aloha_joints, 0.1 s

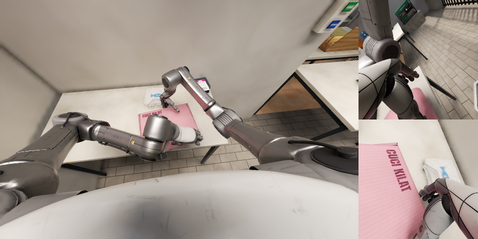R joints 40 9 -25 77 -152 96 173, 583 -13 92, -33 -29 -90, 67 60 -44, 104, tips 9 -10 133, 25 111 135, 6 112 135, -11 113 132. L joints 50 31 -87 142 28 -70 26, 313 -67 171, 11 2 -99, 1 100 2, 104, tips 9 10 133, 25 -111 135, 7 -112 136, -11 -113 131. Torso joints 840. Base. Camera 123 -9 723, 51 -7 -86, -13 -99 0
[0.867, 0.535, -1.525, 2.472, 0.481, -1.226, 0.462, 1.00, 0.009, 0.010, 0.133, 0.025, -0.111, 0.135, 0.007, -0.112, 0.136, -0.011, -0.113, 0.131, 0.692, 0.161, -0.428, 1.350, -2.658, 1.677, 3.018, 1.00, 0.009, -0.010, 0.133, 0.025, 0.111, 0.135, 0.006, 0.112, 0.135, -0.011, 0.113, 0.132, 0.840, 0.000, 0.000, 0.000]

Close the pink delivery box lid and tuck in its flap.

[0.834, 0.519, -1.553, 2.461, 0.438, -1.229, 0.461, 1.00, 0.009, 0.009, 0.134, 0.025, -0.113, 0.135, 0.007, -0.112, 0.136, -0.012, -0.113, 0.131, 0.692, 0.161, -0.428, 1.349, -2.657, 1.677, 3.017, 1.00, 0.009, -0.010, 0.133, 0.024, 0.109, 0.135, 0.006, 0.112, 0.135, -0.011, 0.113, 0.132, 0.840, 0.000, 0.000, 0.000]
